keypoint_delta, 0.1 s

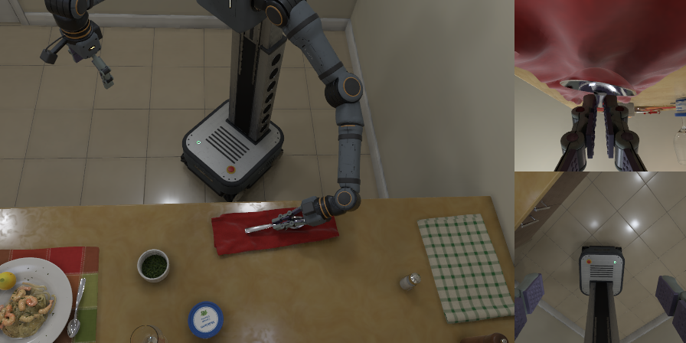R -342 891 718, 0 100 0, -75 0 66, 106. L 173 1253 462, -81 57 -14, 17 0 -99, 7. Camera 1295, 7 89 45, 100 -8 0

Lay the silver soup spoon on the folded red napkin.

R500500499503500499496499505 L499511500500500506502500493
